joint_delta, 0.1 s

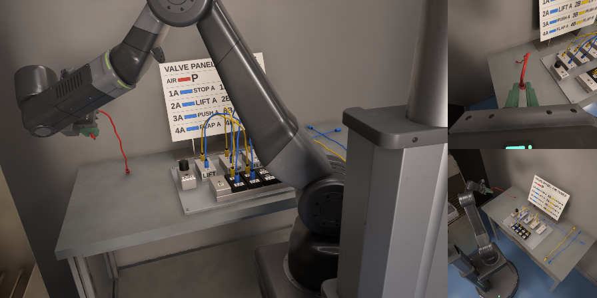R joints -75 39 75 -52 71 106, 404 505 263, 73 -13 -67, -18 -98 0, 13. Torso joints 465. Base. Camera -451 244 523, 92 -9 -38, -13 -99 -7

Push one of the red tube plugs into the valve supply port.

R489453607506478557487 B500500500
